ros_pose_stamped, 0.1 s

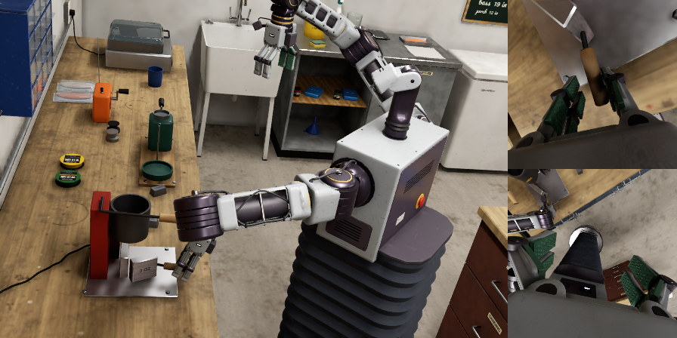R 431 14 625, 0 0 -100, 0 -100 0, 112. L 437 335 51, 19 33 -93, 55 -82 -18, 40. Camera -470 1454 1231, 47 -74 -49, -79 -59 14
right_pose: {position: {x: 0.4307, y: 0.0138, z: 0.6245}, orientation: {x: 1.000, y: 0.000, z: -0.001, w: 0.001}}
right_gripper: {position: 0.1119}
left_pose: {position: {x: 0.4374, y: 0.3352, z: 0.0513}, orientation: {x: -0.943, y: -0.270, z: -0.138, w: 0.134}}
left_gripper: {position: 0.0399}

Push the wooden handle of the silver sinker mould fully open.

right_pose: {position: {x: 0.4304, y: 0.0141, z: 0.6246}, orientation: {x: 1.000, y: 0.000, z: 0.000, w: 0.000}}
left_pose: {position: {x: 0.4337, y: 0.3390, z: 0.0516}, orientation: {x: -0.947, y: -0.257, z: -0.139, w: 0.136}}
